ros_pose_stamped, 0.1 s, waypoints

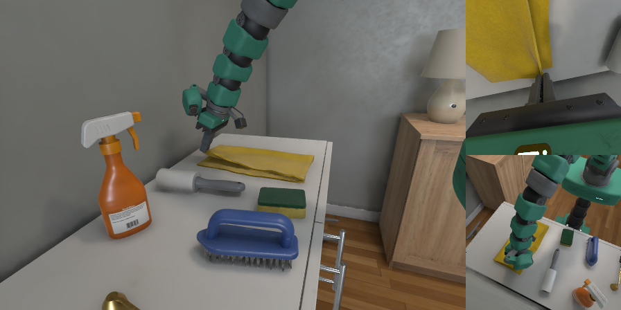R 709 -187 54, 41 -1 -91, 2 100 0, 3. Camera 354 418 302, 37 -85 -37, -92 -38 -5
pose: {position: {x: 0.7090, y: -0.1865, z: 0.0542}, orientation: {x: 0.011, y: 0.977, z: -0.003, w: 0.211}}
gripper: {position: 0.0026}

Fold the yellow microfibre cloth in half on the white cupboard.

pose: {position: {x: 0.7117, y: -0.1800, z: 0.0392}, orientation: {x: 0.011, y: 0.977, z: -0.003, w: 0.211}}
gripper: {position: 0.0000}
